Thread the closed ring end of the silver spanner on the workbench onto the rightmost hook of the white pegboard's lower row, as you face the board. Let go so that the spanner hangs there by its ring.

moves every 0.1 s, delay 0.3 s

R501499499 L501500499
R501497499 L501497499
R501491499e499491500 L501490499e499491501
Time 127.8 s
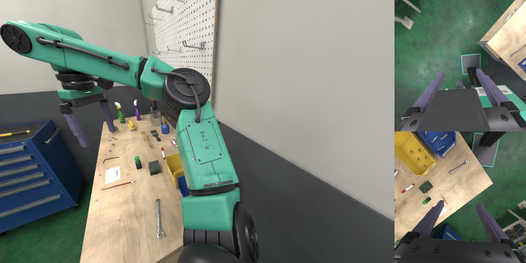C528 R428552336500600500473500404080e497516319 L409525201500600500527500596080e464501166

R501482499e499482500 L501483499e499482500
R502475499e499477499 L502476499e499477501
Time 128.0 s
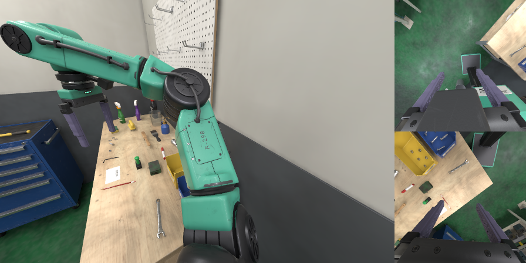C528 R428551336500600500473500404080e497516319 L409525201500600500527500596080e464501166

R502472498e497477498 L502472498e500477506
R502474498e497478498 L502474499e500478505
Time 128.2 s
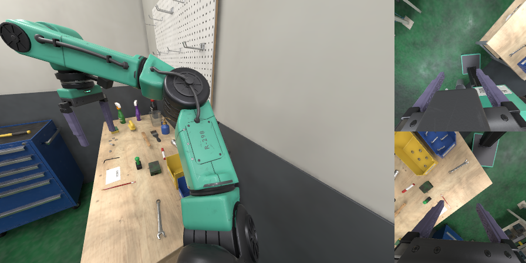C528 R428551336500600500473500404080e497517319 L409525201500600500527500596080e464502167

R501478499e498479499 L501478499e499479502
R501478499e498479499 L501479499e499479502
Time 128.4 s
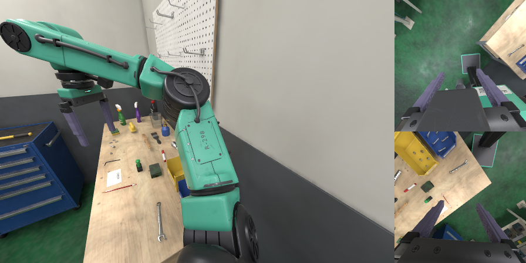C528 R428551336500600500473500404080e497516319 L409525201500600500527500596080e464501167

R501479499e498479500 L501479499e499479500
R501483499e500480502 L501483499e498480495
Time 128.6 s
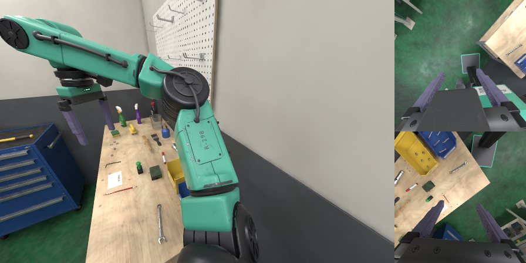C528 R428550336500600500473500404080e496517318 L409524201500600500527500596080e464502168

R501491499e501487502 L501491498e498487495
hold
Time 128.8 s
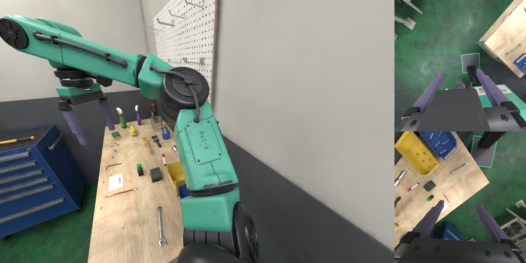C528 R428550336500600500473500404080e496517318 L409524201500600500527500596080e464502168

hold
hold
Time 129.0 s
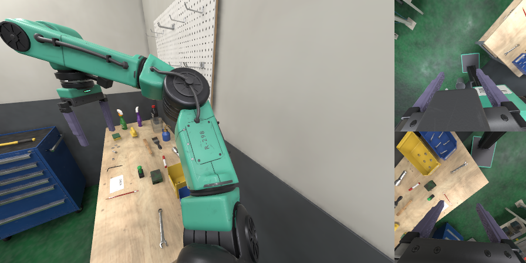C528 R428551336500600500473500404080e497517319 L409525201500600500527500596080e464502167

hold
R512515512503486502500
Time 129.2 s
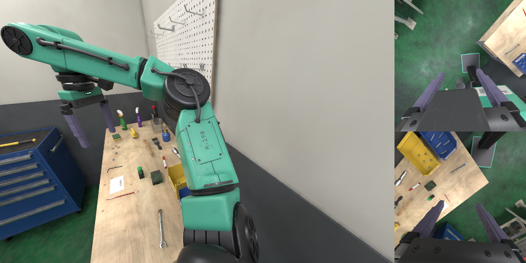C528 R428552336500600500473500404080e497516319 L409525201500600500527500596080e464501166

R523531525506471503500
R527539530507465504500
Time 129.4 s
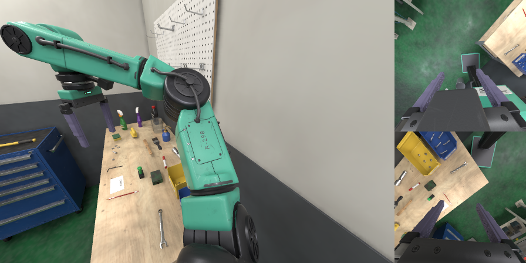C528 R428552336500600500473500404080e497516319 L409525201500600500527500596080e464501166

R526542529507465504500
R522545524507465504500
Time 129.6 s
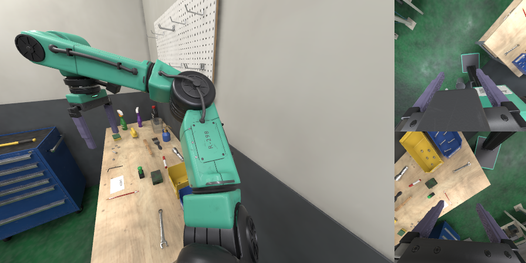C528 R431556340498600503486502401080e501517322 L409525201501600500527500596080e465501167

R517547519507465503500
R512549514507465502500
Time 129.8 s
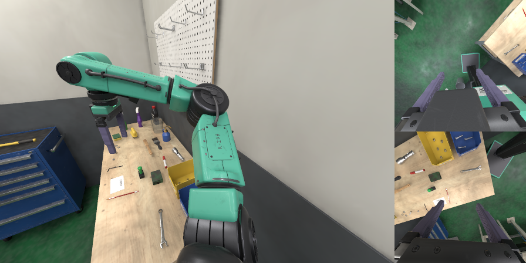C528 R435563345495600506506506400080e509524328 L409525201500600500527500596080e464501167

R509551510507467502500 L499501497
R508553505507469502500
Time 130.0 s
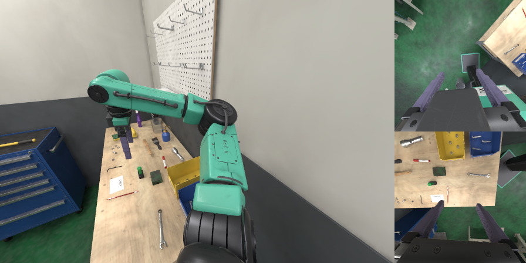C528 R440575351488599509537513408080e516535333 L409525201500600500527500596080e463501166

R509554502507472501500e513562492
R510554499507475500500e516549487
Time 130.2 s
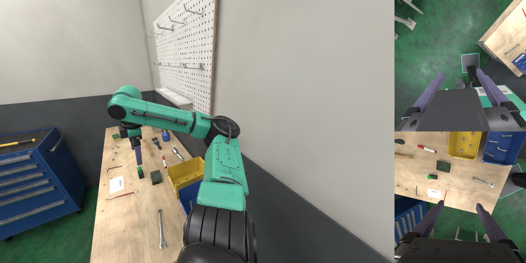C528 R442583353485598510554517418080e521548336 L409525201500600500527500596080e463501166

R511554497508478500500e518540484
R511553493508480500500e520532482
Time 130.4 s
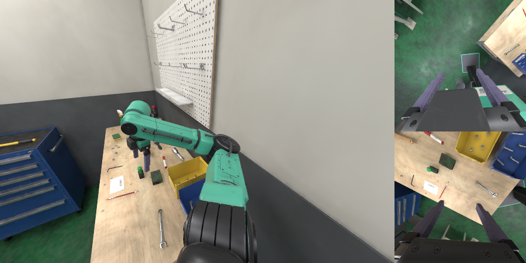C528 R444595355480597511571522434080e524564337 L409525201500600500527500596080e464501166

R510552490508482499500e520524482
R510552487508483498500e519517483
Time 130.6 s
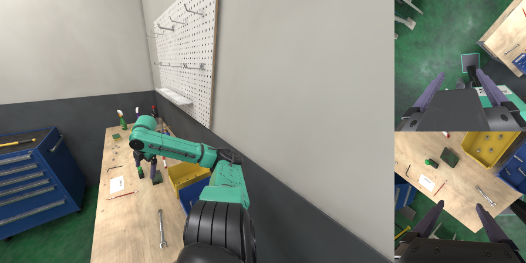C528 R446609355477597512585526453080e527575334 L409525201500600500527500596080e464501166

R510552485508484497470
R511550483510484495500
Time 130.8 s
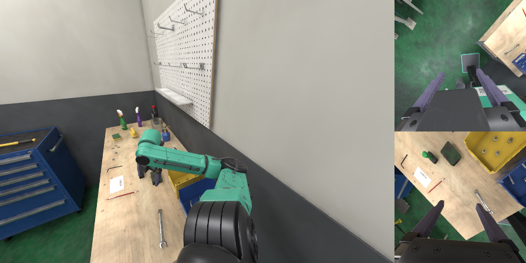C528 R447618354476596514589528464080e531583330 L409525201500600500527500596080e464501166

R512549481511484494500
R514548478512484492500
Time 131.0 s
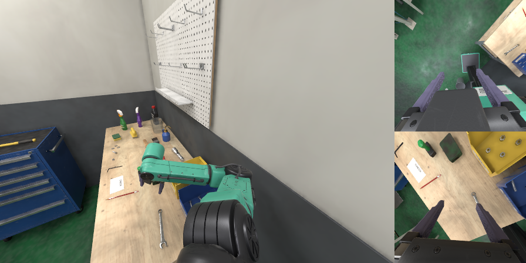C528 R449630352475596516593528478080e535587326 L409525201500600500527500596080e464501166

R516545476514483490500
R515536478514483489500
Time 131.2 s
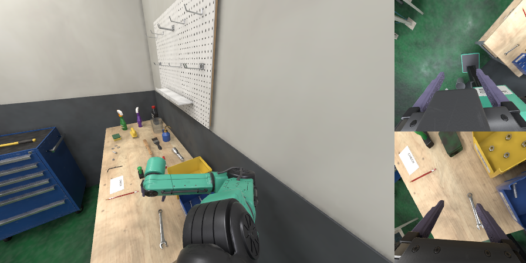C528 R451641349476595520596526491080e539588324 L409525201500600500527500596080e464501166

R514527481513485490500
R510519486510489493500
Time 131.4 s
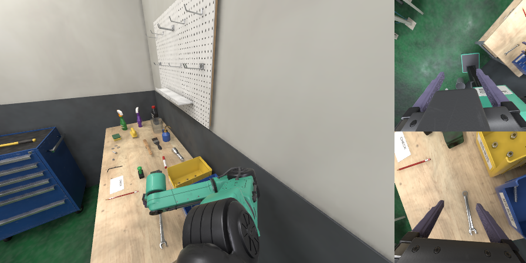C528 R454651344480595525598520504080e540587324 L409525201500600500527500596080e464501166

R507513489506493496500
R504506494503496498500
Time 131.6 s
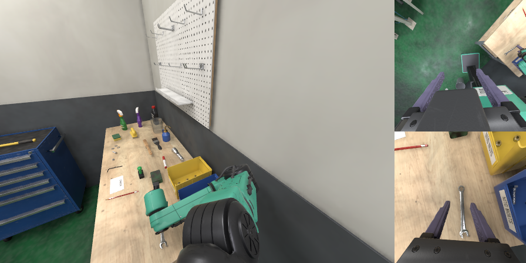C528 R458661339485592535597508522050e539586325 L409525201500600500527500596080e464501166

hold
hold
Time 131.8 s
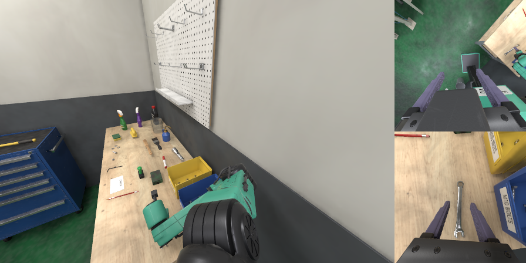C528 R460665336486590540596502529050e537586326 L409525201500600500527500596080e464501166

hold
R501500499
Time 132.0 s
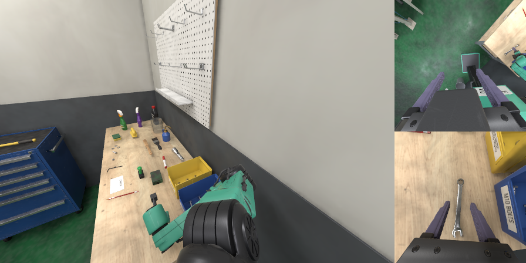C528 R460666335486590542595500531050e536587326 L409525201500600500527500596080e464501166

hold
R501504499500499500490
R499512499500498500500
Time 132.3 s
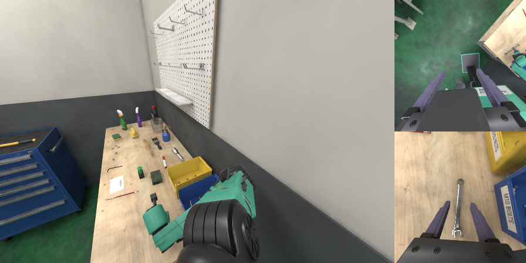C528 R460666335486590542595500531050e536587326 L409525201500600500527500596080e464501166

R499516498500498500484
R500514498
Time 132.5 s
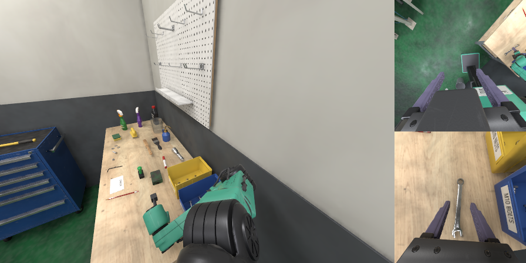C528 R461666335486590542595500531050e536587326 L409525201500600500527500596080e464501166

R500508499500499500496
R500504499
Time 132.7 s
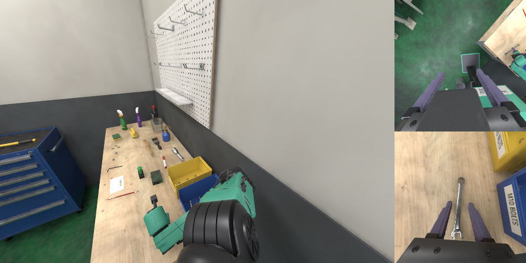C528 R460670335486590541594500533034e536588325 L409525201500600500527500596080e464501166

R501501500
hold
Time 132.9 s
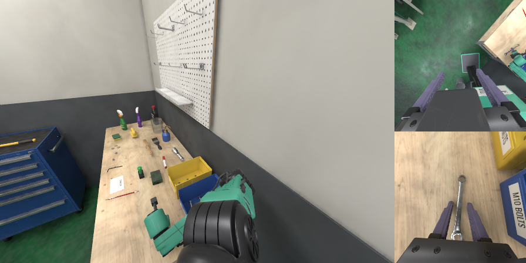C528 R460673335486590541594500533030e536590324 L409525201500600500527500596080e464501166

hold
hold
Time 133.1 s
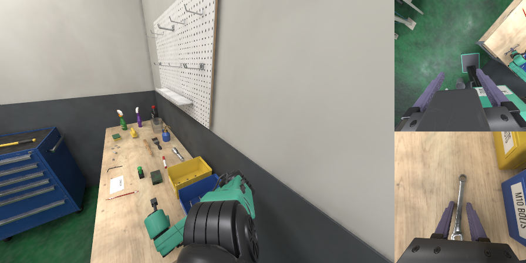C528 R460673335485590541594500534030e535591324 L409525201500600500527500596080e464501166

R500499499500500500470
hold
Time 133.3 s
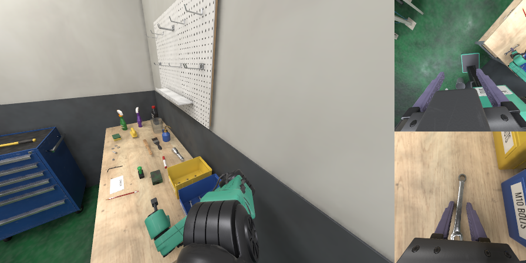C528 R460673335485590541594500534030e536591324 L409525201500600500527500596080e464501166

hold
hold
hold
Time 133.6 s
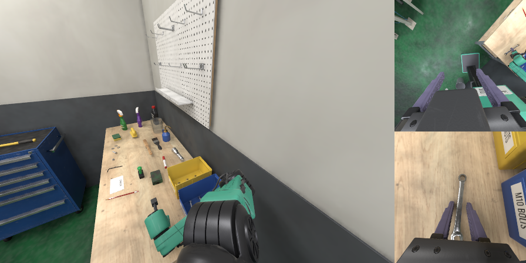C528 R460673335485590541594500534030e535591324 L409525201500600500527500596080e464501166

hold
R501496499
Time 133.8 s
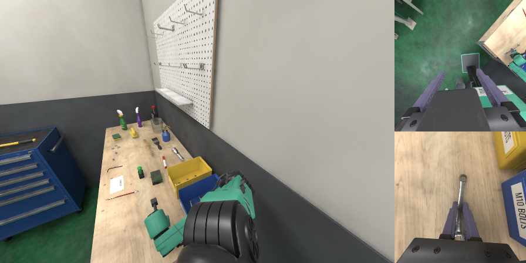C528 R460673335485590541594500534013e535591324 L409525201500600500527500596080e464501166

R501492499
R501483499
R501473499
R501468499
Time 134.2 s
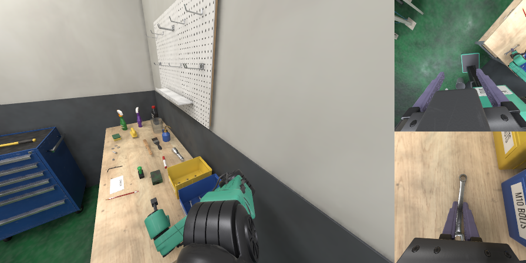C528 R460673335485590541594500534012e535591324 L409525201500600500527500596080e464501166

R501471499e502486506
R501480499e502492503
